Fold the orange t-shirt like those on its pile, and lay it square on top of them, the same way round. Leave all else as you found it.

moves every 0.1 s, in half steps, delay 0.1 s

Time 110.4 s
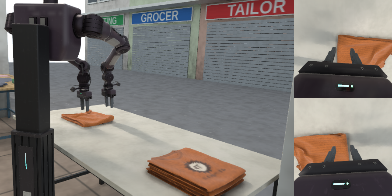C510 R437601718505600506573500431047e461489659 L402601681504600505427499568047e335492687

R516532485495500506500 L513534485496500502500
R515528486496500505504 L512530486497500503504
R512524489496500505500 L510524485497500503500
R511520491496500505500 L509518487
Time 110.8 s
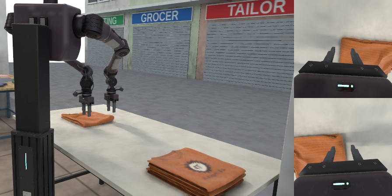C510 R440607716501600502573501431051e460493657 L405608678501600502427500568051e341498683

R504512493 L504510493499500502500
R500500497
hold
hold
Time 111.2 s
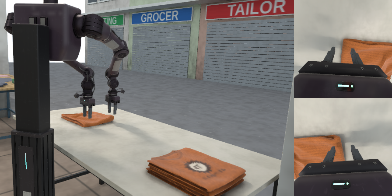C510 R442610715499600500573501431051e459496657 L406610677500600501427499568051e344500682

L498498499
hold
hold
L496498499
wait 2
L498500499
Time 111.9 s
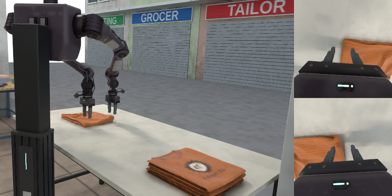C510 R442610715499600500573501431051e459495657 L406610677500600501427499568051e344500682

hold
R498502496 L498504499
R497510497 L497510500
R496518499 L497518500
R497520500 L497524500
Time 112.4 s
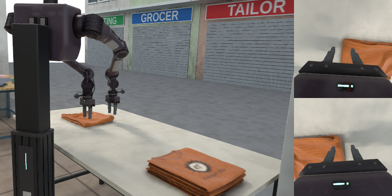C510 R442611715499600500573501431051e458496657 L406611677500600501427499568051e344501681

R497522500 L499526502
R498524499 L499526502
R498526499 L497526500e512510489
R498526499 L497524500e512510489
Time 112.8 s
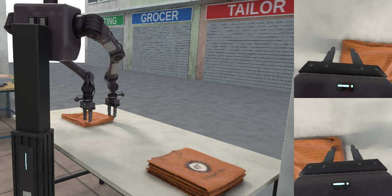C510 R442617716499600500573501431051e453501657 L406618678500600500427499569051e346504679

R500522497498500499500 L498522499e512512489
R498518496 L498520499
R496510499501500498500 L499514502
hold
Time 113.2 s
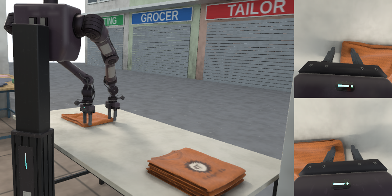C510 R442622716499600499573500431051e442507656 L406622678500600500427499569051e348506677

hold
hold
R499496492
hold
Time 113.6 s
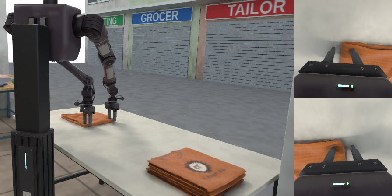C510 R442624717499600500573500431051e440508656 L406624678500600501427499568051e348507676

L497500497
R500498494 L497502497
R498500493 L497504497
R497500492 L500504497
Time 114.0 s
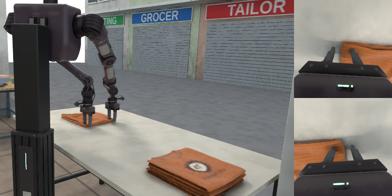C510 R442624717499600500573500431051e439509656 L406624678500600501427499568051e348507676

L500504497
R499498492 L498504499
R499500492 L498504499
hold
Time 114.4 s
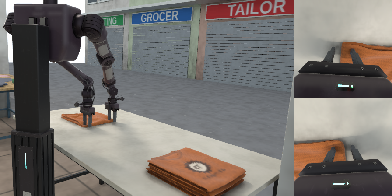C510 R442625717499600500573500431051e437510655 L406625678500600501427499568051e349508675

L498502499
R499498492
R499500492 L498502499
R499500492500500500494 L498502499498500499494
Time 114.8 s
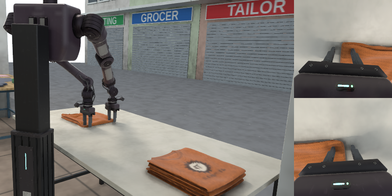C510 R442625717499600500573501431051e436510655 L406626678500600501427499569051e349508675

R498498493 L497504500
R497498495498500499489 L496504502500500500489
R497498495 L493502502
R497498495500500500494 L492502503501500498484
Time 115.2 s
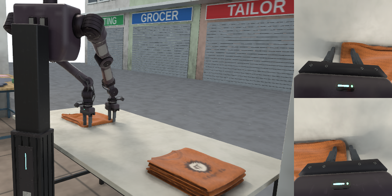C510 R441625717499600500573501431040e435511655 L406626678500600501427499569050e349508675

R494500495 L496502502
R497500495498500499494 L496502502498500499494
R494498495
R495500493501500498493 L496504502498500499493
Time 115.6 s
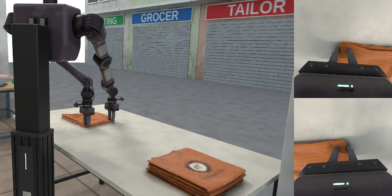C510 R441625718499600500573501431028e433512654 L405626679500600501427499569028e348508676

R495500496 L493504502
R497500495498500499494 L493502502500500500494
R495500493 L492504503
R495500490500500500500 L492504503
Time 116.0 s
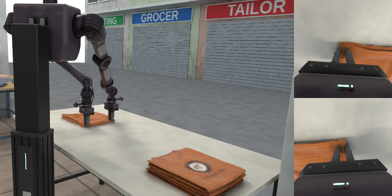C510 R440625719499600500573501431017e432512654 L404626680500600501428499569017e348508676

R497500492
L495504503
hold
R497500492500500500503
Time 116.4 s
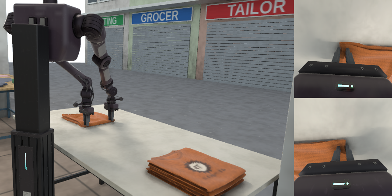C510 R440625719499600500573501431017e432512654 L404626680500600501428500569017e347508676

L494504500500498500503
hold
R498496496 L498498499500500500500
R498496496500500500497 L498498499500502500497
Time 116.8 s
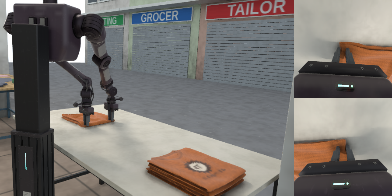C510 R440625719499600500573501431020e432512654 L404626680500600500427500568020e347508676

hold
hold
R499496492500500500507
R499498492500500500514 L497502500
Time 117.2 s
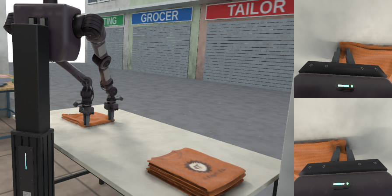C510 R439625719499600500573501431018e432512654 L404625680500600500428500569018e347507676

hold
R499500492 L498504499
hold
R498500493500500500490
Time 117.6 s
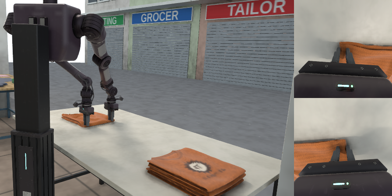C510 R440625719499600500573501431027e432512654 L404626680500600500428500569018e347508676

R498500493500500500488
R497500492500500500483 L497504500500500500494
R495500493
L497504500
